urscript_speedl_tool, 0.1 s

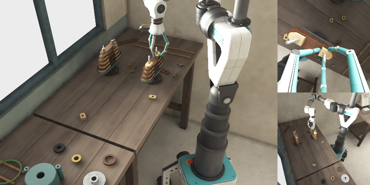R 77 914 1468, -1 100 1, 43 0 90, 32, tips 0 -20 198, 21 11 199, -21 11 199. Base. Camera 1051, -2 63 78, 100 3 0

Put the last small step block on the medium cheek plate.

speedl(in_tool([0.000, 0.000, 0.000, 0.00, 0.00, 0.00]), a=5)
rq_move(204)
set_thumb([0.000, -0.010, 0.000])
set_index([0.003, 0.010, 0.002])
set_middle([-0.002, 0.012, 0.002])
set_base([0.000, 0.000, 0.00])
